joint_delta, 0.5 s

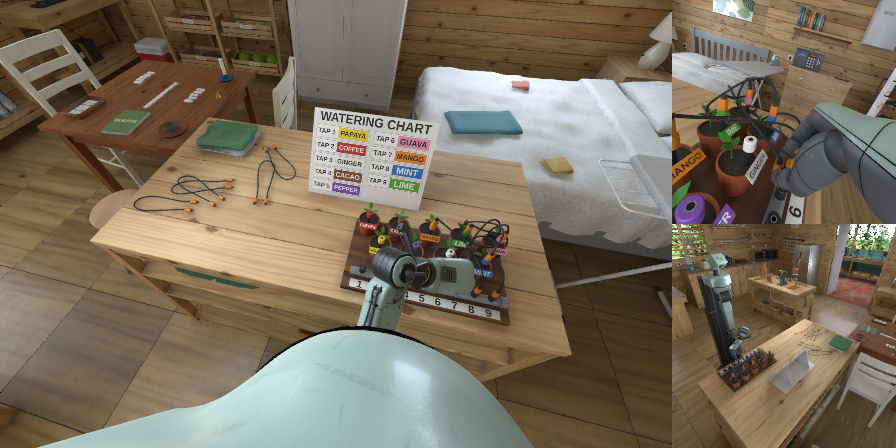R joints 6 -3 131 -45 -92 70, 499 -195 922, 40 -21 -89, 3 -97 24, 1, tips 18 41 149, 22 69 151, 8 53 78, -14 51 69. Torso joints 602. Base. Camera 103 18 1575, 59 15 -79, 25 -97 0

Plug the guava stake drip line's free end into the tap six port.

R541520544575425454499t501508498i501492498m500501500r500500500 B500500500
